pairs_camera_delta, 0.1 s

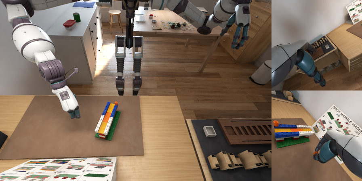R -317 124 709, -5 66 75, 50 67 -56, 2, tips 21 43 153, 24 75 155, 9 55 83. L 531 -293 754, -6 67 74, -6 -75 66, 119, tips 21 13 152, 30 -130 154, 6 -130 154. Base. Camera 748, 6 -67 -74

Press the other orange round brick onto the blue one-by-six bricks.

R: position x=+49 y=-27 z=+14 rotation rx=+0.6 ry=-1.6 rz=-1.9 grip=-2 thumb thumb_x=+0 thumb_y=+5 thumb_z=-1 index index_x=+1 index_y=-4 index_z=-1 middle middle_x=+0 middle_y=+0 middle_z=+1 | L: position x=+0 y=+0 z=+0 | base forward=+0 left=+0 turn_left=+0.0
